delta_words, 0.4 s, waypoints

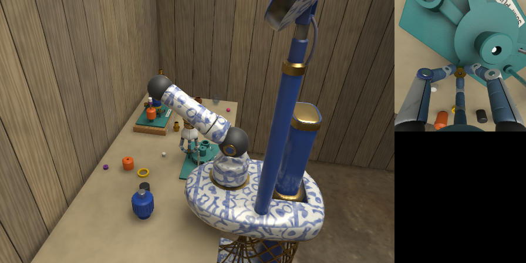R -14 970 1215, 0 100 0, -1 0 -100, 19, tips 0 -17 145, 14 8 145, -16 9 146. Base. Camera 1042, 2 57 82, 100 -3 0

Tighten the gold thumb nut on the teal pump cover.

R up 1 ccw 3 close 1t500499500i501500500m499501500 B500500500
